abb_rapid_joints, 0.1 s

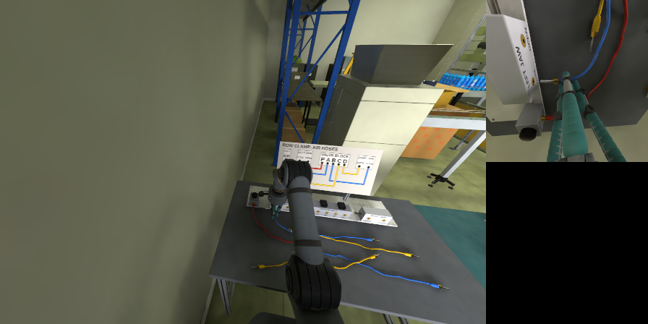R joints -16 8 58 82 -12 46 43, 645 103 51, 0 0 -100, -74 -68 0, 18. Torso joints 855. Base. Camera 27 184 856, 80 14 -58, 17 -99 0
MoveAbsJ [-15.7,7.8,58.2,82.3,-11.9,46.0,43.3], vmax, fine, tool0;
g_MoveTo 18.0;
Set_torso [855.5];
Set_base [0.0,0.0,0.0];

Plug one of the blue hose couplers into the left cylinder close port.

MoveAbsJ [-15.6,7.7,58.4,81.7,-12.1,46.3,43.1], vmax, fine, tool0;
g_MoveTo 10.0;
